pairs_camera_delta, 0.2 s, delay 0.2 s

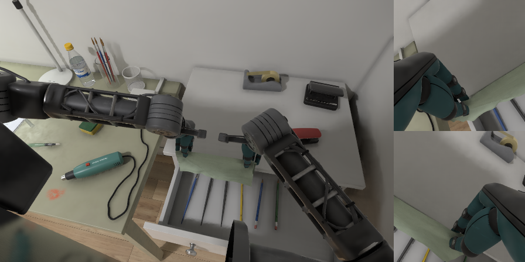R 143 84 665, -1 77 64, 23 -62 75, 0, tips 15 34 124, 21 47 125, 4 45 125, -13 47 121. L -31 58 692, -1 78 63, -23 61 -76, 0, tips 15 -37 125, 22 -50 126, 4 -50 126, -12 -47 122. Base. Camera 1523, -5 -59 -80

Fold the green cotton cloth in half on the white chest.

R: position x=+15 y=-39 z=+52 rotation rx=-5.6 ry=-1.4 rz=+0.8 grip=+1 thumb thumb_x=+1 thumb_y=+13 thumb_z=-4 index index_x=-1 index_y=-8 index_z=-3 middle middle_x=+1 middle_y=-3 middle_z=-2 ring ring_x=+0 ring_y=+0 ring_z=+0 | L: position x=+16 y=-38 z=+52 rotation rx=-5.7 ry=-0.8 rz=+1.0 thumb thumb_x=+2 thumb_y=-20 thumb_z=-7 index index_x=-2 index_y=+9 index_z=-3 middle middle_x=+1 middle_y=+5 middle_z=-2 ring ring_x=+0 ring_y=+0 ring_z=+0 | base forward=+0 left=+0 turn_left=+0.0
